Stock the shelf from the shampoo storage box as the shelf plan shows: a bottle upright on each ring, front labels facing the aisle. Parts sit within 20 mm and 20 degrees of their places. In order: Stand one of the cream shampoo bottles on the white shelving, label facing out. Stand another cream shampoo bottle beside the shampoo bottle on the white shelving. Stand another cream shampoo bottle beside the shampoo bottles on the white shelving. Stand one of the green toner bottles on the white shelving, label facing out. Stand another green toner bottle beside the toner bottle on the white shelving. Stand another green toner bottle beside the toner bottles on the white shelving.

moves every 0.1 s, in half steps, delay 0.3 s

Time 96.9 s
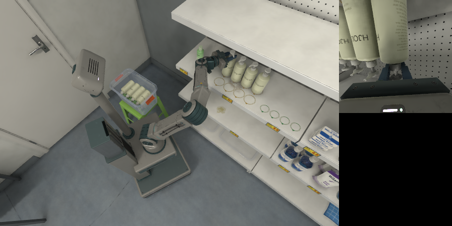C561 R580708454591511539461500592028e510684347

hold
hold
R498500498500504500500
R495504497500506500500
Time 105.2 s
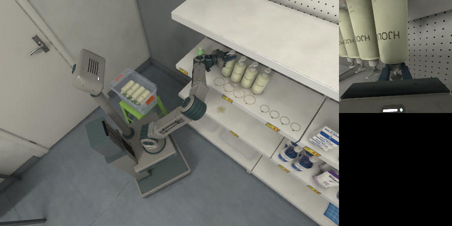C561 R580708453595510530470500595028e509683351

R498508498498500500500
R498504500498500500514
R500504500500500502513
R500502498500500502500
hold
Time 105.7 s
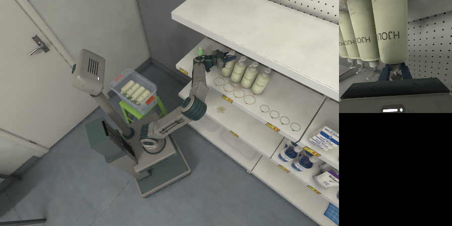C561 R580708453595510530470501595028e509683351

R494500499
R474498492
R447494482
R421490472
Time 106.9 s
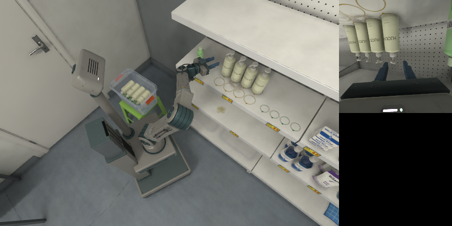C561 R549707443588512547453504588041e492672333

R412514522451474483500e450478504
R405522527453470487500e460482506
R396528532456464491500e475490506
R388536536459458494500e489494506
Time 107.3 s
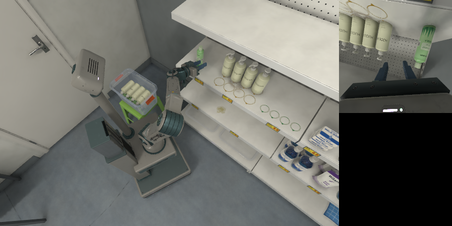C561 R530709444578520559438535570041e482668326

R385540538461456498500e494496513
R383542541464454500500e497494521
R385544538465452499500e498494527
R386544536467452499500e497492533
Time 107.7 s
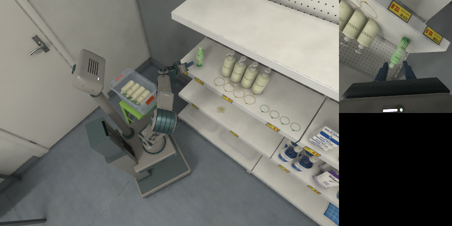C561 R509714451564535568428558538041e476665328

R386544534469452497500
R388546534471450494500
R389548529470448492500
R391548525474448490500
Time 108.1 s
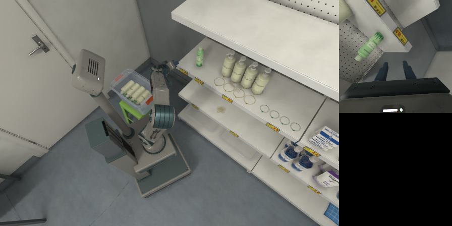C561 R485724459541553574422563498041e475664333

R390548523478448487500
R392550519480446487500
R393550517482446487500
R395552512484444486500
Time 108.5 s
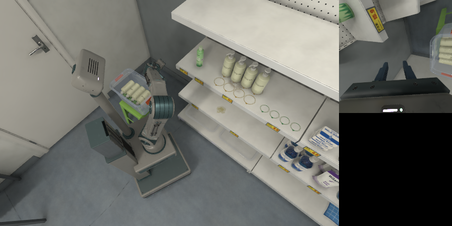C561 R462733466518567572434562459041e474663344

R396554510486444486500
R398554508486444488500
R399556504486444486500
R400558497483446484500e534550612
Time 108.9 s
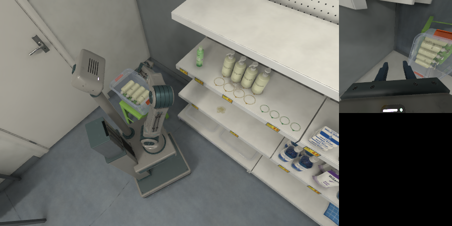C561 R440744470499575566462560430041e474663358

R402558495481450481500e519556619
R406558492478452477500
R409558490480454473500
R417556489481456469500
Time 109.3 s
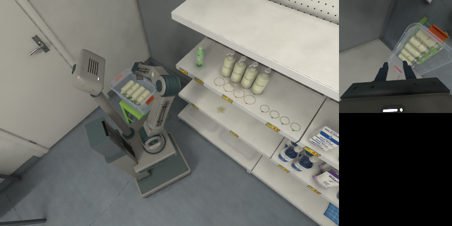C561 R419756471483583553498554416041e481671379

R421554488482458464500
R427552487484460462500
R431550486486462460500
R437546488490464461500
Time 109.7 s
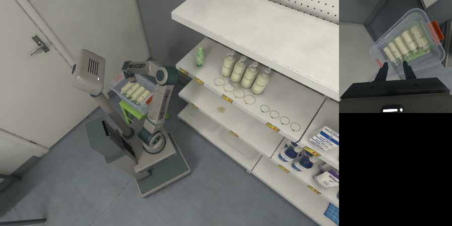C561 R401768469485593534535537414041e476681402

R444540491492468463500e409542553
R458530492495474470500e427534538
R471522494499482478500e445524523
R485510496500490488500
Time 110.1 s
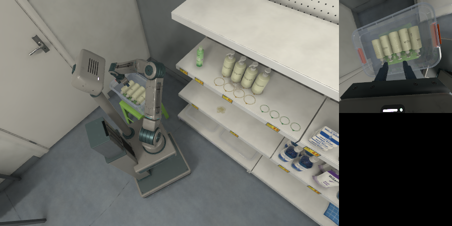C561 R386779467504597522565514425041e458690418

hold
hold
hold
R500528502493500507500
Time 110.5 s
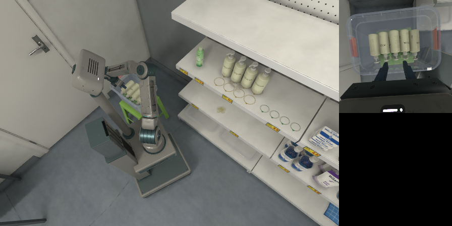C561 R380784466518596521576500435041e446696424

R503562506484500515500
R507596509475500520500
R505612509471500525500e545594552
R505622509469500525500e547608551
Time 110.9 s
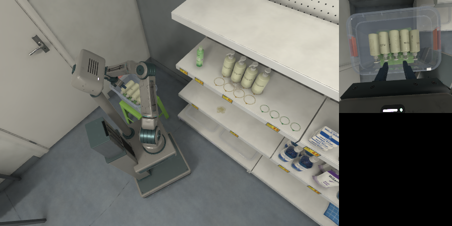C561 R379785466517597520576500435041e446697424

R505622509471500525500e541612544
R505614507479500520500e530602534
R505604505484500515500e520592525
R503584504489500510500
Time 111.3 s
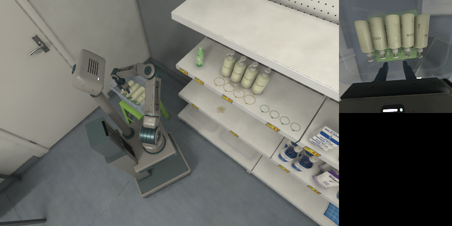C561 R381807468501600501576500435041e454714434

R501564504493500507500
R500534502
hold
hold
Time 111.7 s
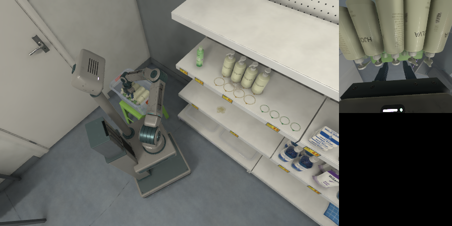C561 R382829469490599487576499435041e458733440

hold
R497518496
R495538495
R495548493502498500500
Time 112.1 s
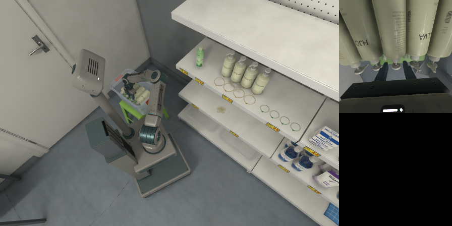C561 R382833469488598486576500435041e458737441

R497542492
R497536494
R495532495
R495530497
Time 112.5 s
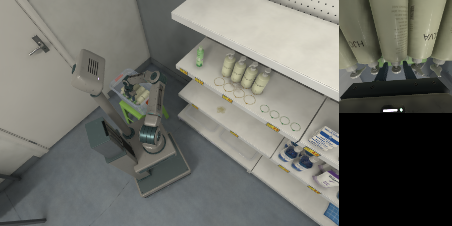C561 R381840468489598487577500436041e457740441

R497526496
R500516498
R500506498500500498460
Re502506500
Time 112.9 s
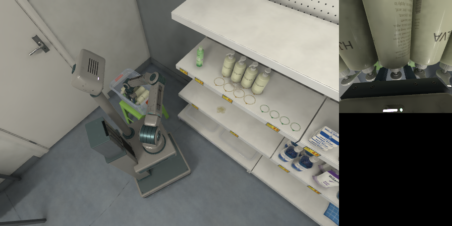C561 R380847467489599487577500436041e455744442

hold
hold
R500496500
R500476500
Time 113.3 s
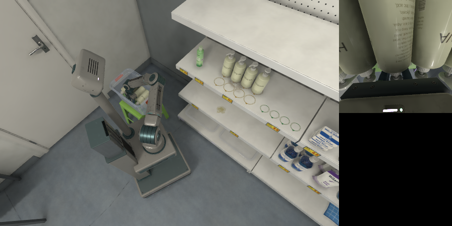C561 R380849467490599487577500436028e454745442

R502454502
R503436504
R503426506500500500500
R503412504498500502500
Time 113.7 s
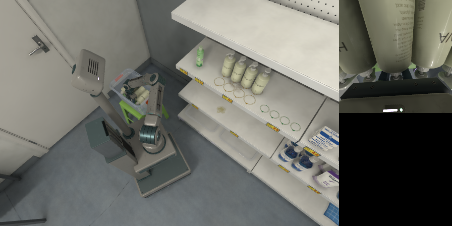C561 R380848467489599486577499436028e455745442

R505398503496500503500e524452488
R505388505496500503500
R503384504495500505500
R503382506493500505500
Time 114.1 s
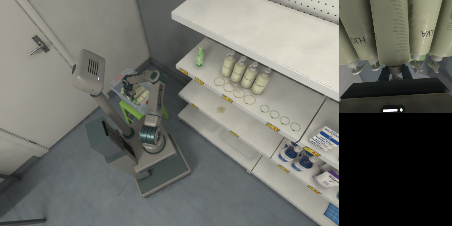C561 R381833468488598485577500436029e458736441

R503380504491500507500e520460483
R503374504489500510500e520466485
R504370501486500512500
R503370504484500513500
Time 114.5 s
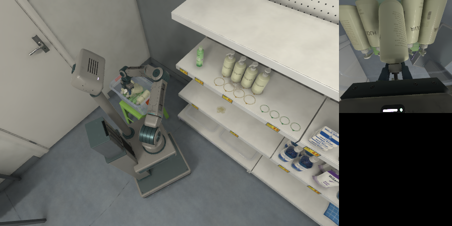C561 R381810468484597481577500436028e463726437

R501382504484498513500
R500402502487498510500
R502430502491500507500
R502462500495500505500
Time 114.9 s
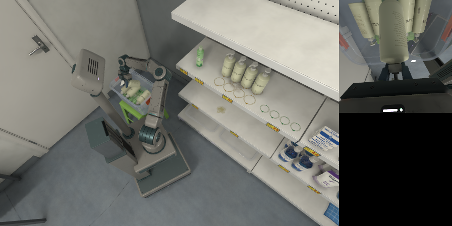C561 R382785469475592471576500435028e466720434

hold
hold
hold
hold
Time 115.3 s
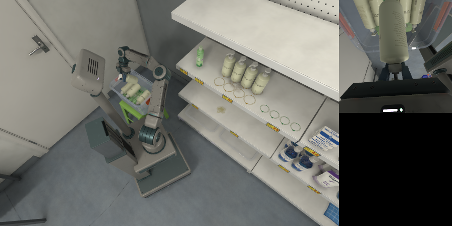C561 R382770469470588464577500436028e466717433

R500496500504500497500
R510488500507504493500e505490493
R529474502514508486500e513466480
R553456504521514479500e524434460
R574438505528520471500
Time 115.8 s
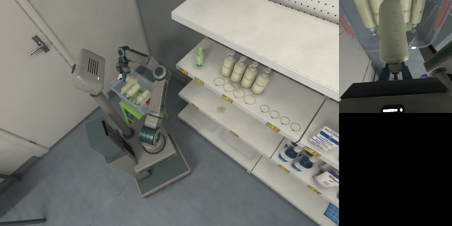C561 R382770469470588464577500436028e466717433

R590428504533528466500
R598424503535532466500
R599426499536536470500
R601430496536538474500e524410397
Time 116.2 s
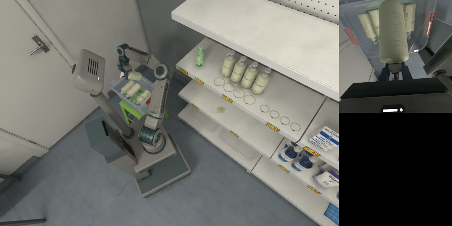C561 R391762470479595478570499429028e470705426

R598434495537540478500
R596438493537542480500
R592446490536544484500
R587452486537546488500
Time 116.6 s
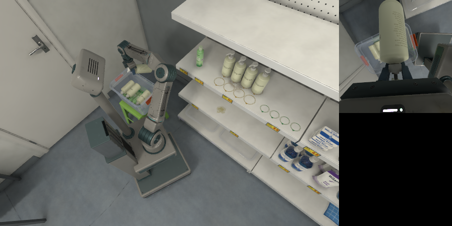C561 R411747470498600505550505414028e476685406

R583458487539544492500
R577462486540544494500e473456393
R574468484540544494500
R576470482538544494500
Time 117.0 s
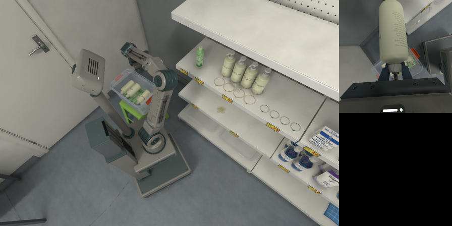C561 R430736468513595528523525406028e477670382

R577472478536544494500
R581472475536546496500
R585474473534548497500
R588472468532550497500
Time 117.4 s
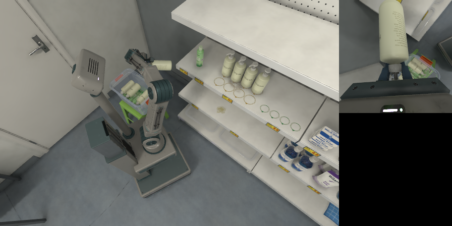C561 R446730464527584547495550414028e472663361

R593474463530550497500
R597474459528550500500
R600476454527552502500
R602478452527552504500
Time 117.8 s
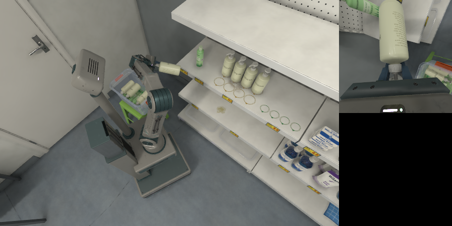C561 R463725459545571554469569434028e473662350

R603480447527550506500
R607482445528548508500e519512454
R606482443530548510500e515512453
R603484443532548509500e513512453
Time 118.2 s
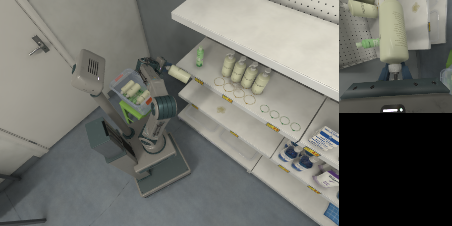C561 R483720449562562547449578465028e477664342

R604484441533546507500e513514453
R606484441535544505500e509514454
R608480439535544505500e505514457
R608480437537544504500e504514461
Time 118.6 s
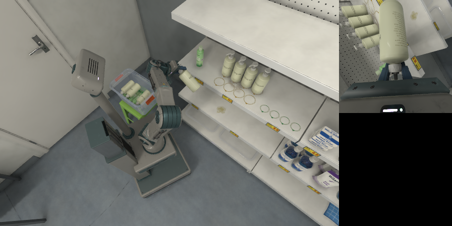C561 R504717438572558538437577503028e482667332

R609480436537544504500e504516463
R609478436539542506500
R609478436540540508500
R607476435542536510500
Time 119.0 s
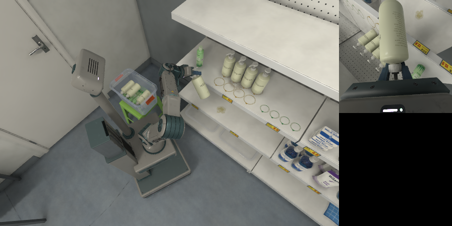C561 R529714423581552527442566547028e484671319

R604478437543534514500
R602476438547530515500
R602478442547530513500
R604480443544532509500
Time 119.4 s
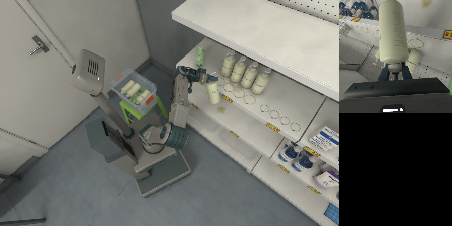C561 R549710412584550520454547575028e486675313

R602484456537536504500
R594492469529538502500e529502532
R589500484518542501500e535494557
R584506495510544500500e543492580
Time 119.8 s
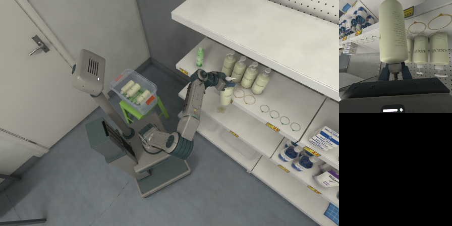C561 R571706399584551518470515594028e491682306

R579508502504546499500e547496596
R574510505502546500500e552506601
R564510508500540500500e549516592
R552508508500528500500
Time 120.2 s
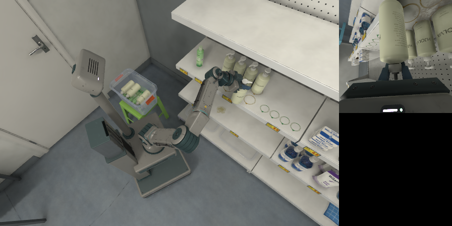C561 R590707393586550501499500600028e499682315

R540504508500516500500
R531502507
R522502509
R511500504
